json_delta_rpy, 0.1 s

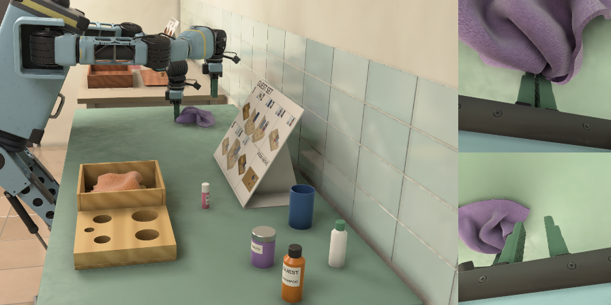R 647 -81 946, 1 0 -100, -14 -99 0, 28. L 532 62 815, 0 0 -100, -29 -96 0, 3. Base. Camera 89 -1986 1391, 29 90 -33, 95 -30 2

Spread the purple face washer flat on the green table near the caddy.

{"right": {"position": {"x": -2.8, "y": 4.4, "z": -7.4}, "rotation": {"roll": -0.1, "pitch": 0.2, "yaw": 0.0}, "grip": 0.33}, "left": {"position": {"x": -1.3, "y": 1.3, "z": 3.0}, "grip": 0.00}}
